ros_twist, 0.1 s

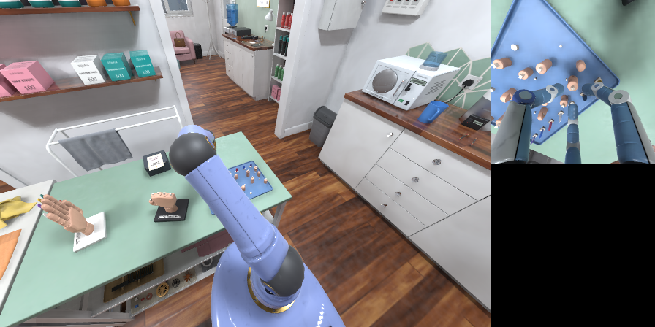R 559 35 72, 0 0 -100, 98 21 0, 33, tips 0 -25 147, 21 12 147, -21 12 146. Base. Camera 13 116 731, 62 -30 -72, -43 -90 0

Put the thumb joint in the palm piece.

twist: {linear: {x: 0.003, y: -0.001, z: -0.008}, angular: {x: 0.00, y: 0.00, z: 0.00}}
gripper: {position: 0.033}
thumb: {thumb_x: 0.000, thumb_y: 0.000, thumb_z: 0.000}
index: {index_x: 0.000, index_y: 0.000, index_z: 0.000}
middle: {middle_x: 0.000, middle_y: 0.000, middle_z: 0.000}
cmd_vel: {linear: {x: 0.000, y: 0.000}, angular: {z: 0.00}}
